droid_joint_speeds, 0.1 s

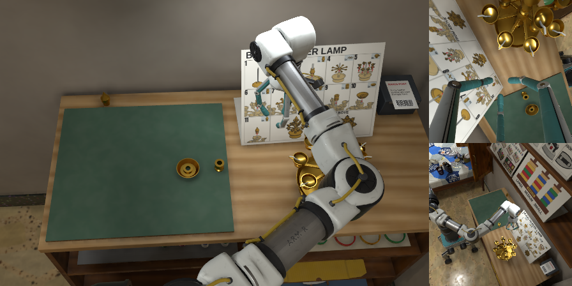R joints 85 59 -77 84 85 -97 -101, 617 -474 183, 0 -1 -100, -56 83 0, 42, tips 0 -27 200, 23 14 200, -24 14 199. Torso joints 367. Base. Camera -124 -221 1183, 55 -6 -83, -7 -100 3

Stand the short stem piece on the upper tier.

[-0.15, 0.03, -0.16, 0.58, -0.05, 0.24, 0.56, 0.76, 0.000, 0.000, 0.000, 0.000, 0.000, 0.000, 0.000, 0.000, 0.000, -0.001, 0.000, 0.000, 0.00]
